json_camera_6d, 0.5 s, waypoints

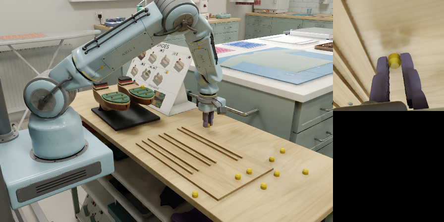R 149 47 1136, 1 93 37, 80 -23 56, 15. Base. Camera 1258, -1 -93 -37
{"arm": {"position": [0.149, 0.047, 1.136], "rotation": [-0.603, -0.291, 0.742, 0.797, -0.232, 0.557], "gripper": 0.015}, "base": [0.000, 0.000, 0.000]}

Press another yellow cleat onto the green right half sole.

{"arm": {"position": [0.139, 0.019, 1.129], "rotation": [-0.602, -0.291, 0.743, 0.798, -0.230, 0.557], "gripper": 0.000}, "base": [0.000, 0.000, 0.000]}
